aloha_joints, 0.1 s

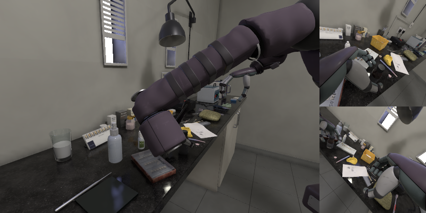R joints -60 37 -13 83 20 30 -31, 505 288 931, 7 23 -97, 41 88 24, 54, tips 15 8 140, 21 77 141, 4 77 140, -13 77 136, -27 80 120. L joints 65 16 -14 90 65 79 -56, 332 591 809, 42 -72 -56, -86 -51 1, 62, tips 15 -3 140, 24 -81 141, 6 -80 141, -9 -32 70, -22 -32 62. Torso joints 305. Camera -154 770 1055, 95 -19 -23, -19 -98 2
[1.126, 0.277, -0.252, 1.569, 1.129, 1.373, -0.970, 0.55, 0.015, -0.003, 0.140, 0.024, -0.081, 0.141, 0.006, -0.080, 0.141, -0.009, -0.032, 0.070, -0.022, -0.032, 0.062, -1.046, 0.637, -0.229, 1.440, 0.357, 0.519, -0.547, 0.48, 0.015, 0.008, 0.140, 0.021, 0.077, 0.141, 0.004, 0.077, 0.140, -0.013, 0.077, 0.136, -0.027, 0.080, 0.120, 0.305]

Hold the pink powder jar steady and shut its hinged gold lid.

[1.108, 0.199, -0.255, 1.554, 1.096, 1.402, -0.880, 0.55, 0.015, -0.003, 0.140, 0.024, -0.081, 0.141, 0.006, -0.081, 0.141, -0.009, -0.032, 0.070, -0.022, -0.032, 0.062, -1.046, 0.637, -0.229, 1.440, 0.357, 0.519, -0.547, 0.48, 0.015, 0.007, 0.140, 0.021, 0.077, 0.140, 0.004, 0.077, 0.140, -0.013, 0.077, 0.136, -0.027, 0.080, 0.120, 0.305]
